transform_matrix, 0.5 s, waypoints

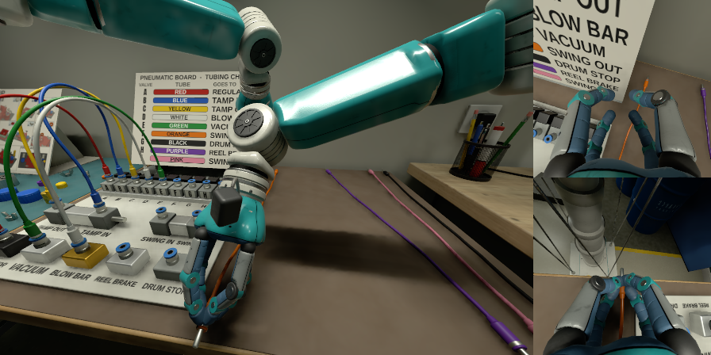R 282 64 38, -64 25 -73, 62 73 -29, 4, tips 0 -4 122, 5 0 123, 0 13 121, -13 0 121. L 649 33 155, 60 8 -80, 66 -60 44, 32, tips 0 22 123, 23 0 123, 0 -23 123, -23 0 123. Base. Head 0 25. Camera 169 0 249, 91 0 -43, 0 -100 0
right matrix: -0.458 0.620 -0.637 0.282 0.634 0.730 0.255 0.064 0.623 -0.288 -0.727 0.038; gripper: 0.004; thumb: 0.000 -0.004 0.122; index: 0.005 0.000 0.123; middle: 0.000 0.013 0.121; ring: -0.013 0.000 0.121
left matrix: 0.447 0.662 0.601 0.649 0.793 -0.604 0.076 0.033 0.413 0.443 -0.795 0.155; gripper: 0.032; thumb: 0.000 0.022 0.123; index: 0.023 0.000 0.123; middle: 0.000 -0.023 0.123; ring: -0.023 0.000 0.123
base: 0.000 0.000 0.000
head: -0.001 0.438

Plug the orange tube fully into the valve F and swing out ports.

right matrix: -0.606 0.609 -0.512 0.239 0.457 0.793 0.403 0.068 0.651 0.010 -0.759 0.044; gripper: 0.000; thumb: 0.000 0.009 0.112; index: -0.016 0.000 0.107; middle: 0.000 -0.004 0.110; ring: 0.005 0.000 0.110
left matrix: 0.517 0.428 0.741 0.665 0.680 -0.731 -0.052 -0.021 0.520 0.531 -0.669 0.074; gripper: 0.031; thumb: 0.000 0.022 0.124; index: 0.022 0.000 0.123
